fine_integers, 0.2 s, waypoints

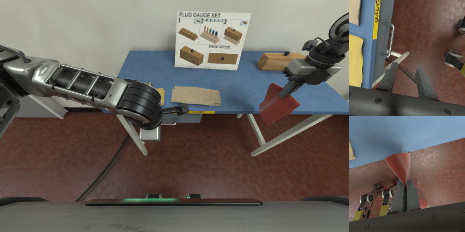R 430 -410 1018, 0 0 -100, -4 -100 0, 4. L 316 61 963, 30 0 -95, -95 0 -30, 36. Base. Head 0 54. Camera 113 0 1320, 58 0 -81, 0 -100 0
42987,-40964,101754,-31393,597,7,363,31605,6081,96281,-20545,20623,-3103,3640,0,0,0,-22,9492

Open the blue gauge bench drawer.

43015,-40971,101769,-31469,494,11,539,35584,6497,90950,-20523,20646,-3077,3640,47,-1,0,-51,9476
